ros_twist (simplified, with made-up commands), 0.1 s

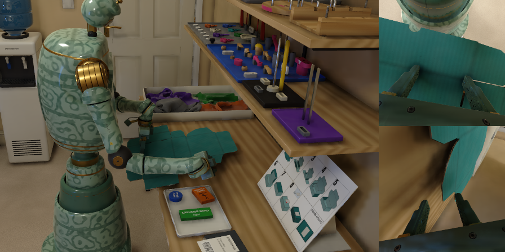R 543 -230 804, 53 73 -43, -23 62 75, 48. L 267 63 750, -12 1 -99, 6 100 0, 80. Base. Camera 116 -1636 1689, 20 88 -43, 98 -20 4

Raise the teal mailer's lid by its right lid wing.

right_twist: {linear: {x: 0.029, y: 0.095, z: -0.050}, angular: {x: 0.01, y: 0.22, z: 0.00}}
right_gripper: {position: 0.048}
left_twist: {linear: {x: 0.000, y: 0.000, z: 0.000}, angular: {x: 0.00, y: 0.00, z: 0.00}}
left_gripper: {position: 0.080}
cmd_vel: {linear: {x: 0.000, y: 0.000}, angular: {z: 0.00}}
